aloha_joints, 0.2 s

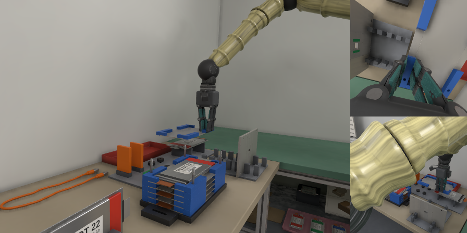R joints 124 39 22 102 -64 -46 -37, 729 -353 969, -2 0 -100, 96 -29 -2, 18. Torso joints 774. Base. Camera 596 612 1130, 27 -96 -13, -96 -27 3
[2.171, 0.673, 0.392, 1.781, -1.114, -0.800, -0.645, 0.16, 0.774, 0.000, 0.000, 0.000]

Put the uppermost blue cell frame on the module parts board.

[2.150, 0.693, 0.378, 1.753, -1.126, -0.781, -0.676, 0.00, 0.774, 0.000, 0.000, 0.000]
